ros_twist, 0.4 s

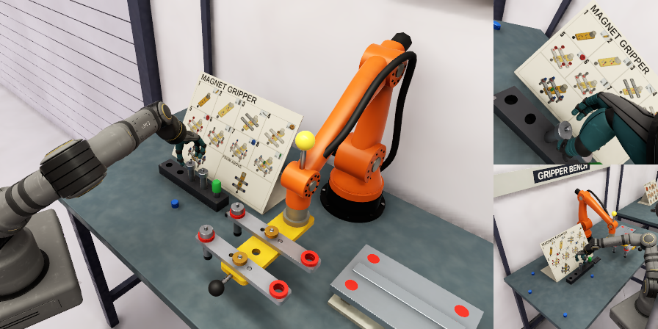R 557 133 112, -1 0 -100, 96 28 0, 46, tips 13 10 104, 18 69 105, 4 69 105. Base. Camera 214 -746 782, 42 69 -60, 86 -51 1

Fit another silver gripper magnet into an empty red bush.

twist: {linear: {x: 0.001, y: -0.006, z: -0.039}, angular: {x: 0.00, y: 0.00, z: 0.00}}
gripper: {position: 0.046}
thumb: {thumb_x: 0.000, thumb_y: 0.000, thumb_z: 0.000}
index: {index_x: 0.000, index_y: 0.000, index_z: 0.000}
middle: {middle_x: 0.000, middle_y: 0.000, middle_z: 0.000}
cmd_vel: {linear: {x: 0.000, y: 0.000}, angular: {z: 0.000}}
